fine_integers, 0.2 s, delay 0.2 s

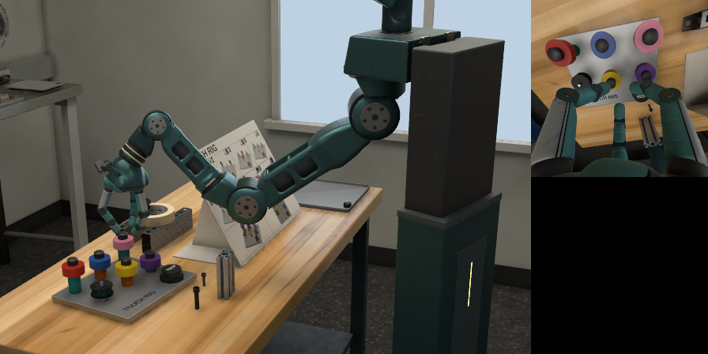R 483 369 150, 3 3 -100, -44 -90 -4, 34, tips 0 -25 152, 23 13 152, -22 13 152. Base. Camera -832 1318 780, 65 -69 -31, -73 -68 -1
48305,36931,15046,-30227,7076,-354,3418,0,-2493,15232,2251,1300,15234,-2187,1263,15228,0,0,0

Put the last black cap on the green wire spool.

51904,30375,21967,-28692,8955,-1518,3443,0,-2532,15232,2312,1315,15232,-2179,1312,15195,-6,0,-5
